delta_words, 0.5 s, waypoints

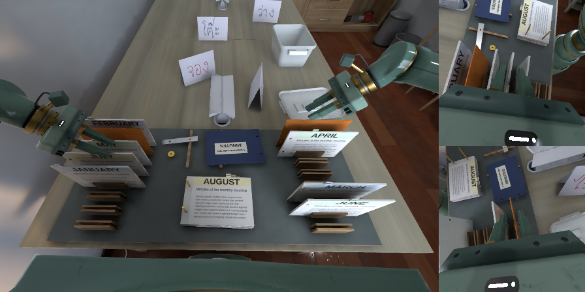R 280 397 391, -64 77 2, 2 -1 100, 26. L -302 403 266, 64 77 -1, -2 1 -100, 26. Base. Head 2 56. Camera 1342, 0 83 56, 100 0 0

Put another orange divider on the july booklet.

R right 0 L down 42 away 1 tipaway 0 B500500500
